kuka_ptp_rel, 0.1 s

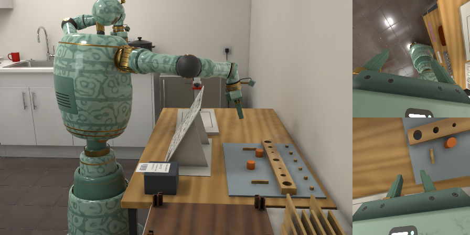R joints 77 93 -79 102 100 -85 -93, 404 -574 148, 18 -19 -97, -76 -65 -1, 45. L joints 147 60 -116 114 159 -120 91, 394 295 369, 0 -1 -100, 0 -100 1, 110. Torso joints 321. Base. Camera -924 -1493 609, 68 68 -28, 70 -71 -2

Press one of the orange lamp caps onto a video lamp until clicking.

R: PTP_REL {A1 -1.27, A2 0.87, A3 -1.24, A4 -3.46, A5 0.90, A6 4.13, A7 -5.53}
